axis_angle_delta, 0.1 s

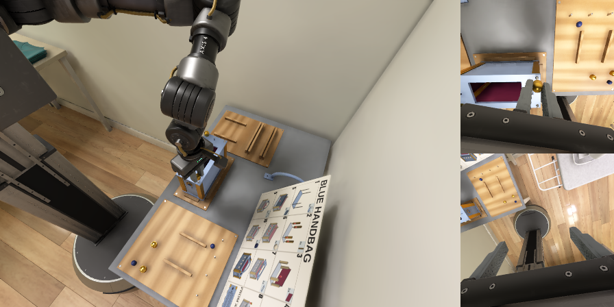R 336 -154 516, 0 0 -100, 0 -100 0, 110. L 438 270 182, 0 0 -100, -13 -99 0, 17. Camera 676 56 735, -29 50 -82, 85 53 2

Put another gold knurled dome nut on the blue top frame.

right position: 0.0 0.0 0.0
left position: -0.1 0.0 -1.3; rotation: -0.02 -0.05 1.00 5.5; gripper: 0.0
